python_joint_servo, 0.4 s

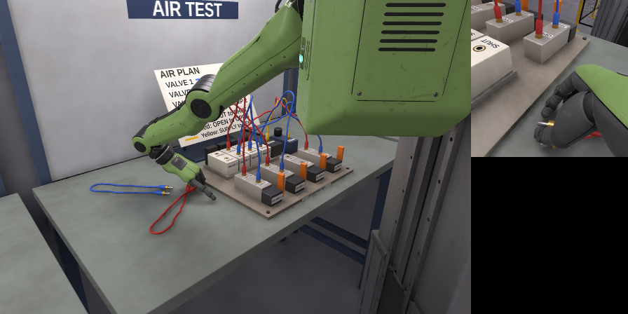R joints 43 27 15 -99 -167, 370 -491 863, -17 -42 -89, -88 48 -6, 1, tips 19 32 125, 21 62 126, 6 33 91, -18 145 97. Torso joints 849. Base. Camera 198 434 1361, 4 -92 -39, -100 -5 0
arm.servo_j([0.745, 0.465, 0.268, -1.730, -2.919])
arm.gripper.move(0.001)
arm.move_thumb(0.019, 0.032, 0.125)
arm.move_index(0.021, 0.062, 0.126)
arm.move_middle(0.006, 0.033, 0.091)
arm.move_ring(-0.018, 0.145, 0.097)
torso.move(0.849)
base.move(0.000, 0.000, 0.000)

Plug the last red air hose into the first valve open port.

arm.servo_j([0.720, 0.446, 0.314, -1.769, -2.900])
arm.gripper.move(0.004)
arm.move_thumb(0.020, 0.032, 0.125)
arm.move_index(0.020, 0.068, 0.125)
